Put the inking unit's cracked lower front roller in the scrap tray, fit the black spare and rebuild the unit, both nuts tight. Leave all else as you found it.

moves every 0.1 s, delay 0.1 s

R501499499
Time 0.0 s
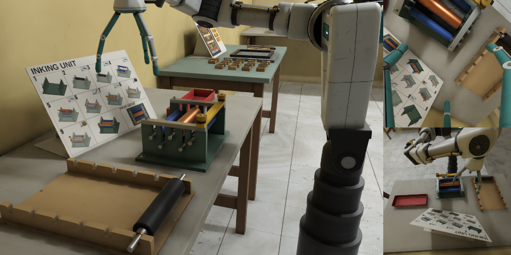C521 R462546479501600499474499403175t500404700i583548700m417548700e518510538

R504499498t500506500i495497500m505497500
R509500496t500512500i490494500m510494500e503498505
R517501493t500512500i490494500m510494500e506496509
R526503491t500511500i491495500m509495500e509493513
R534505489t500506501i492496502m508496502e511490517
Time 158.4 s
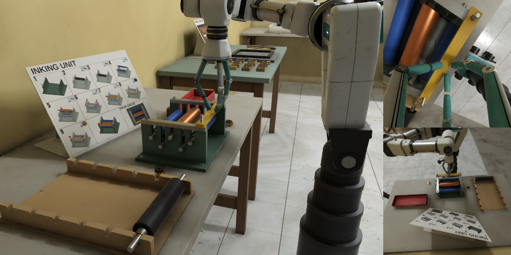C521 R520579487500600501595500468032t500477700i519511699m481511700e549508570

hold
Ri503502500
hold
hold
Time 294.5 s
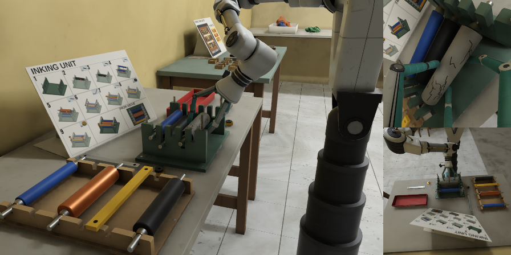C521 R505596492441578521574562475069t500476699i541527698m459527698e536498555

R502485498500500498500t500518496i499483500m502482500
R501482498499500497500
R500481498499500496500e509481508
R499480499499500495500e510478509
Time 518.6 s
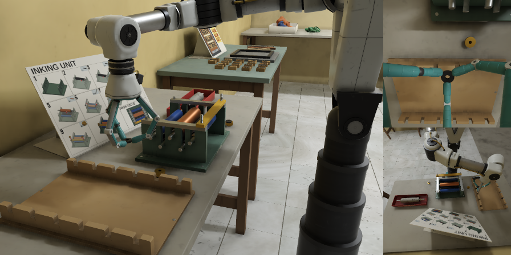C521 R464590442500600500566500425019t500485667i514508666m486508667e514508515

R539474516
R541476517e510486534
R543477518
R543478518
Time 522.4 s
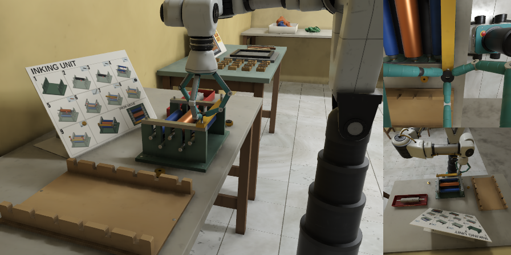C521 R508583462501600500566499425019t500485667i514508667m486508667e530505548

hold
hold
R500502499
R500505499
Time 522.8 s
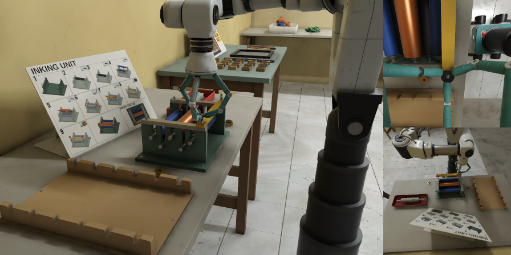C521 R508584462501600500566500425019t500485667i514508667m487508667e530505548

R501507499
R501507498
R501506498
R500505499
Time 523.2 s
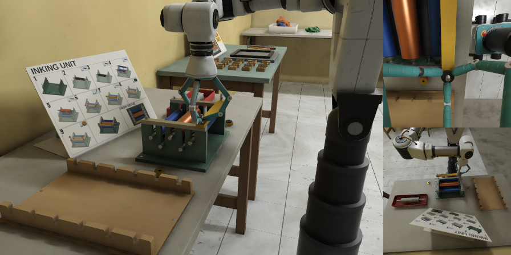C521 R508587462501600500566499425019t500485667i514508667m487508667e530507548

R500503499t500503498i496498498
hold
hold
Rt500502499i497499499m502499499
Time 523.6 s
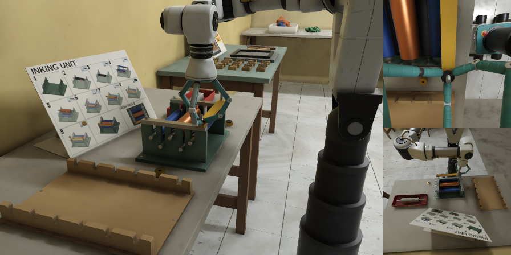C521 R508587462501600500566499425019t500485666i515508666m487508666e530507548

Rt500501500i499499500m501499500
Rt500499500i500500501m499500500
Rt500498500i501501500m499501500
R501500499t500498500i502501500m498501500
Rt500497500i502501500m498501500
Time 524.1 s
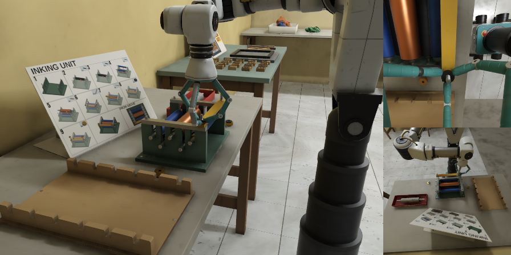C521 R508587462501600500566499425021t500483667i516509667m486509667e530507548

Rt500494500i505503500m494503500
Rt500494500i507504501m493504501
Ri507504501m493504501
Rt500498501i505503502m498501501
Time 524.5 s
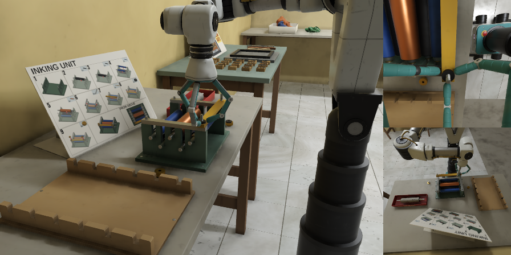C521 R508588462501600500566499425035t500477667i521512667m480512667e530507548

Ri500500501
Ri498499500
hold
Ri498499500
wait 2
R501493499
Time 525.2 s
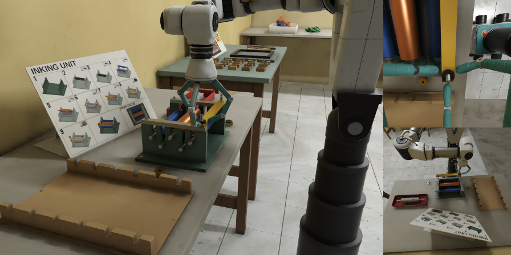C521 R508588462501600500566499425036t500476668i521512668m479512667e530507548

R501485500e502490503
R501475500e501484504
R502469500
R502466499
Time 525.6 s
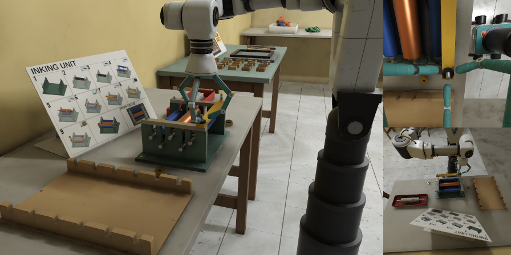C521 R508582463501600500566500425036t500476668i521512668m479512667e530503548

R501467499
R500473498
R499480498
R500489498
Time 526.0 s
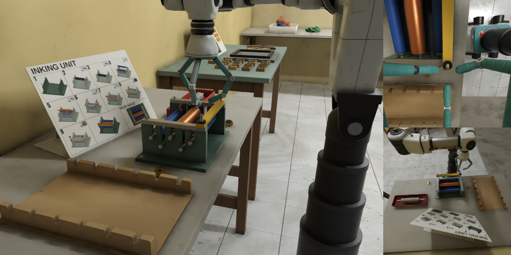C521 R508571462501600500566500425036t500476668i521512668m479512667e530498548

hold
hold
hold
hold
Rt500491510i507504510m493504510
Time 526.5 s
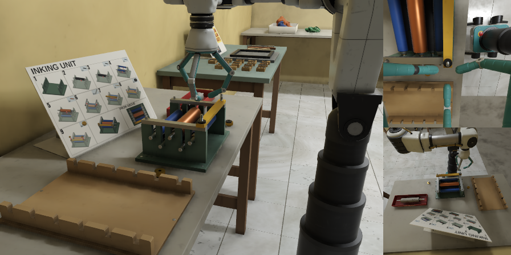C521 R508569462501600500566499425036t500476668i521512668m479512667e530497548

Rt500469526i526515526m475515526
Rt500445529i547528530m453527530
Rt500446519i551530519m449529519
Rt500468507
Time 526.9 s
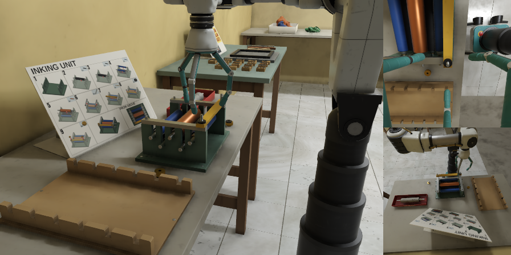C521 R508569462501600500566499425146t500420699i569540700m431540699e530497548

Rt500483500i515508500m485508500
Rm496502500
hold
R501499500t500503500i497499500m503498500
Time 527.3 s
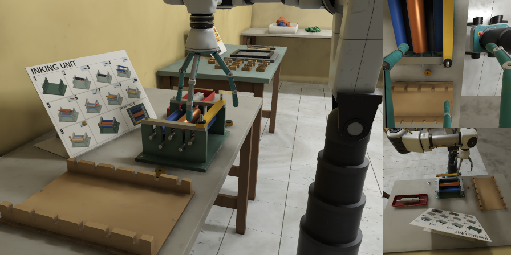C521 R508569462501600500566499425175t500404699i584548700m416548699e530497548

R503499505500498500500t500509500i492496500m508495500
R506499513500495500500t500512500i490494500m510494500
R509499522500491500500t500511500i491494500m510495500
R512498530500488500500t500512500i491494500m510495500
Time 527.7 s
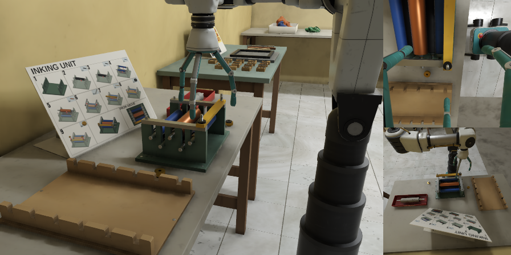C521 R510569467501600500570499429154t500417700i573542700m427541700e533497552

R514499539500484500500t500512500i491495500m510495500
R515500547501482500500t500511500i491495500m510494500
R517500551501481500500t500511500i490495500m510494500e549498541
R518500551501480500500t500512500i490495500m510494500e553497540
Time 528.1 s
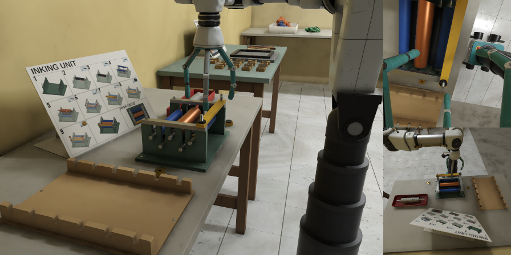C521 R515570483500600500584500445126t500432700i561535700m440534700e547497565

R519500550500480500500t500511500i490495500m510494500e557498537
R519501550500480500500t500512500i490494500m510494500e559500533
R518501551501480500500t500512500i490494500m510494500
R518501550501480500500t500512500i490494500m510494500
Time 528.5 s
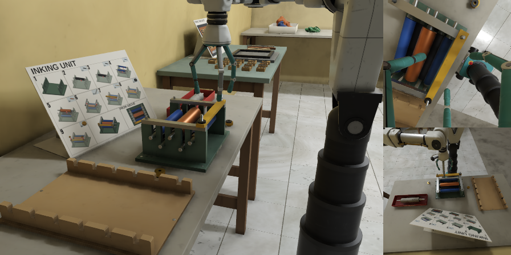C521 R522570502500600500595500468096t500447700i548528700m453527700e568497578

R518501550501480500500t500512500i490494500m510494500
R519503549501480499500t500512500i490494500m510494500
R520505549501480499500t500512500i490494500m510494500
R521508549501480500500t500512500i490494500m511494500
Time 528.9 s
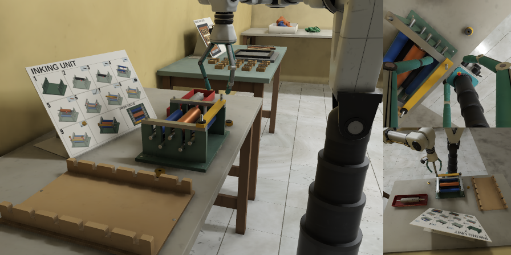C521 R529572520500600500600500492066t500463700i536521700m465520700e590497584

R520510547500481500500t500505500i489494500m510494500
R519513542500482500500t500505500i495497500m505498500
R514524532501487500500i495497500m504498500
R509536521501492500500t500505499i496497499m504498499
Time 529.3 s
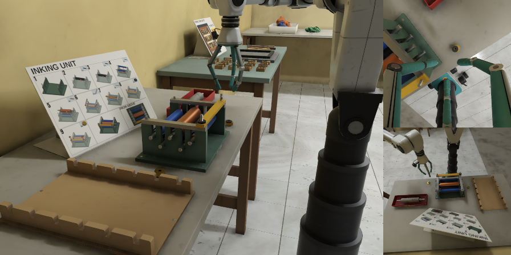C521 R535577536500600500599500514047t500471700i527516700m474515700e608498585

R506546512501496500500t500508498i490494497m509494497
R504548506t500499500i499500500m500499500
R504544503500498500500t500497501m497501501
R503538501
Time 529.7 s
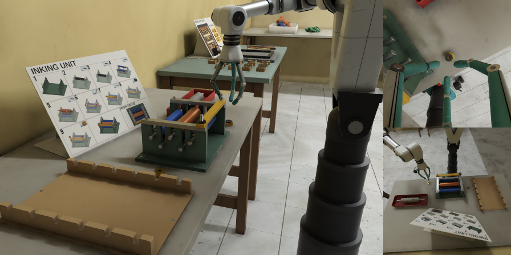C521 R537596540501600501598499519042t500472700i523514699m477513699e610501585

R502528500
R502520500
R501510500
hold
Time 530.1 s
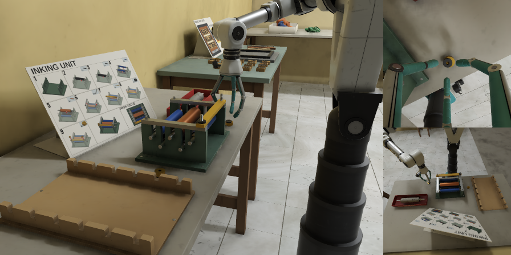C521 R538603540501600500598499519043t500472700i524514700m476513699e609503585

hold
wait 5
R500501500e500496500
R501505501
R501507502
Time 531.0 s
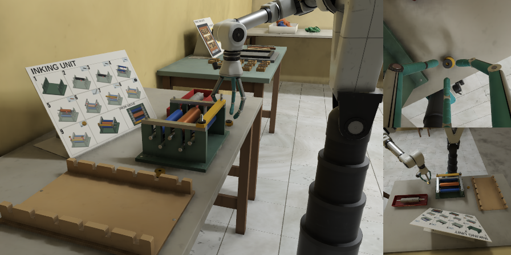C521 R537603541501600500598499519043t500472700i524514700m476513699e608502585

R501508502
R500508502
R500509501
R501508499
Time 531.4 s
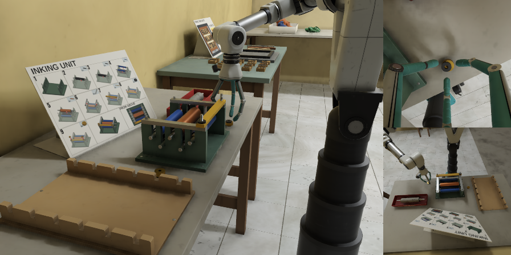C521 R537607542501600500598499519043t500472700i524514700m476513699e608503585

R501505499
R501502499
hold
hold
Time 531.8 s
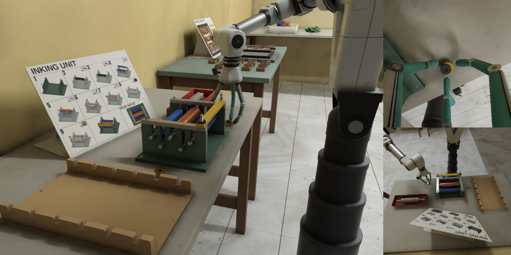C521 R538609542501600500598499519043t500472700i524514700m476513699e608503585

hold
Rt500505500i496497500m504498500
hold
Rt500506500i496497500m504498500
Rt500506500i495497500m504498500
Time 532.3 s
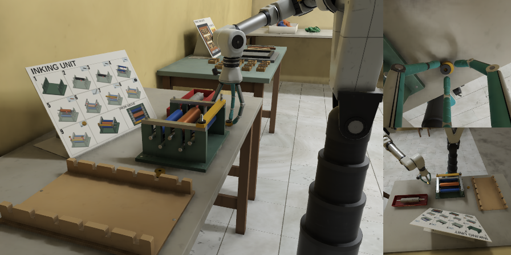C521 R538609542501600500598499519033t500477700i520511700m479511699e608503585

Rt500505500m504498500
Rt500506500i495497500m504498500
Rt500505500i495497500m504498500
Rt500506500i495497500m504498500
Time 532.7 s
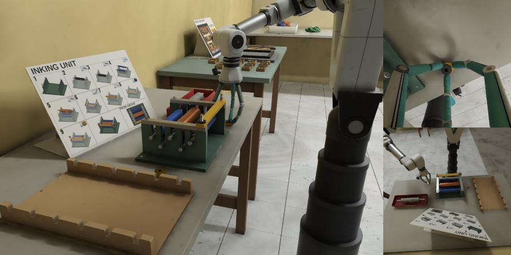C521 R537609542501600500598499519022t500484700i515508700m484509700e608503585

Rt500502500i499499500m501500500
Rt500505498i494497498m505496498
Rt500509496i489494495m510493496
Rt500511496i486492495m513491495
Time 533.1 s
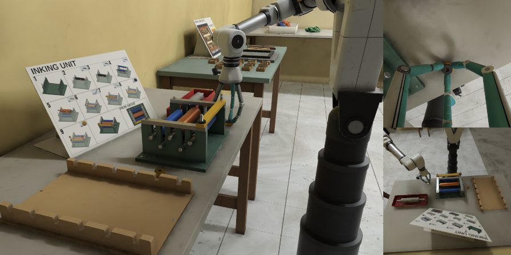C521 R537609542501600500598499519018t500486699i513507699m485509699e608503585

Rt500511496i486492494m514490494
Rt500510497i487492495
hold
hold
R500497498t500509497i488494496m512492496
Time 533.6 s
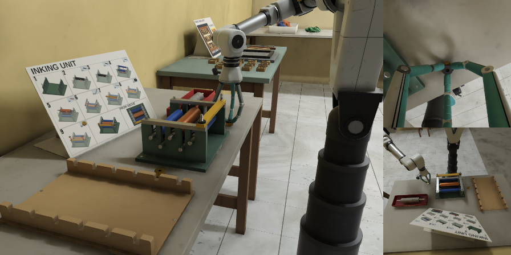C521 R538609542501600500598499519017t500487699i513507699m486509699e608503585

R500494498t500508497i489495496m510492496
R500494498t500507498
Ri492495497m507495498
Rt500505499i493495498
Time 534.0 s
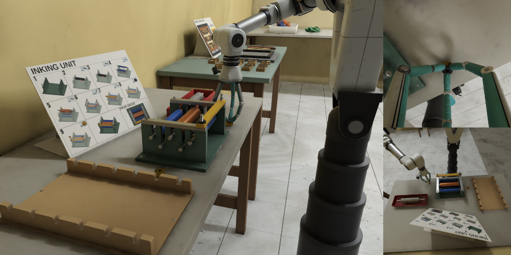C521 R537608542501600500598499519014t500488698i510507698m487507699e608503585

Ri494496498
Rm508496497
hold
hold
Rt500505499
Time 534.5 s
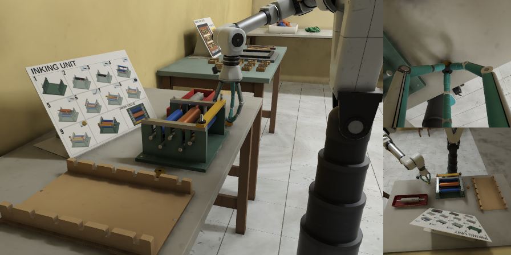C521 R537607542501600500598499519014t500488699i511507699m487507699e608503585

hold
hold
Ri495495498
hold
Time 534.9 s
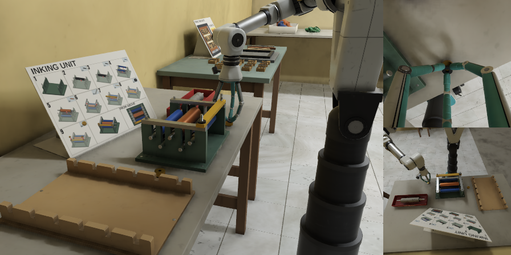C521 R537607542501600500598499519014t500488699i511507699m487507699e608503585

hold
R500500499t500504498i495497498m507497497
R500502499t500503499i496497499m505498498
Rt500502499i497498499
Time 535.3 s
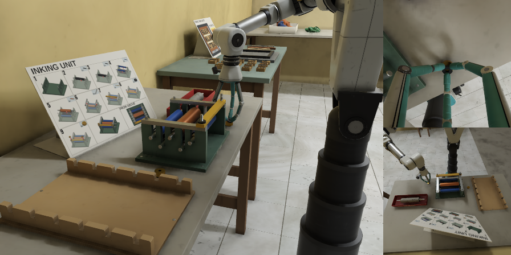C521 R537608542501600500598499519014t500488699i512507699m487508698e608503585

Ri497498499m504498499
Rt500501500i498498499m503498499
Rm503499499
hold
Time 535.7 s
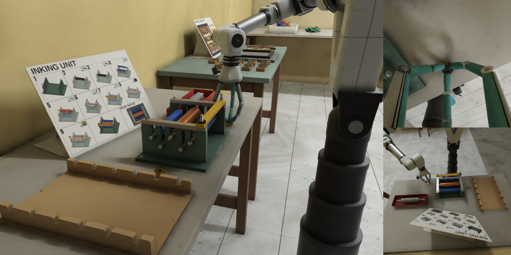C521 R537608542501600500598499519015t500487699i512507699m487508698e608503585

Rm502499500
Ri498499500
Rt500501500i499500500m501500500
Rt500499500i501500500m499500500
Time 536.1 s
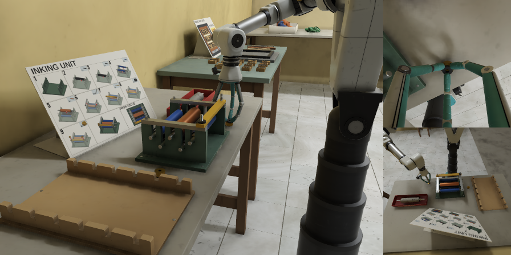C521 R537608542501600500598499519016t500487699i512507699m487508698e608503585

Rt500498500i501500500m499501500
Rt500497500i502501500m498501500
Rt500497500i503502500m497501500
Rt500493500i506503500m494503501
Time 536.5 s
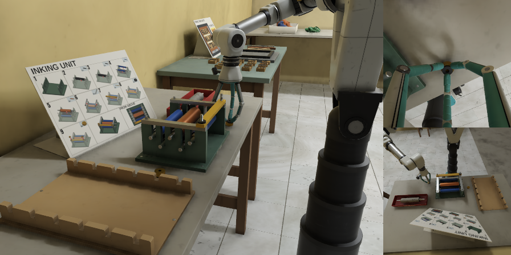C521 R537608542501600500598499519020t500484699i514508699m485509698e608503585

Rt500492500i506504500m491505501
Ri505503500m490506501
Rm494504501
Rm500500501
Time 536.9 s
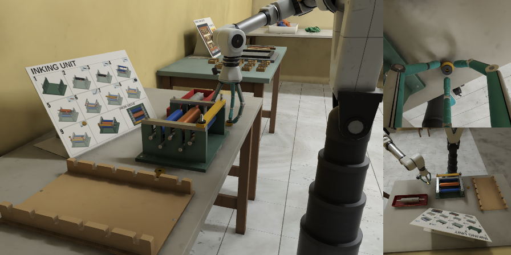C521 R537608542501600500598499519038t500476699i521512699m475514699e608503585

Rm504498500
hold
hold
R502500498502499502500
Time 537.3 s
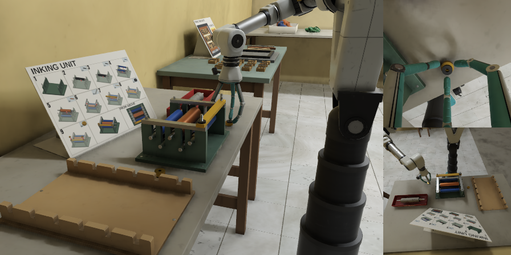C521 R537608542501600500598499519036t500476699i521512699m478513699e608503585

R503501498504499504500
R504502497505500505500
R503501497505500504500
R502500497504500503500
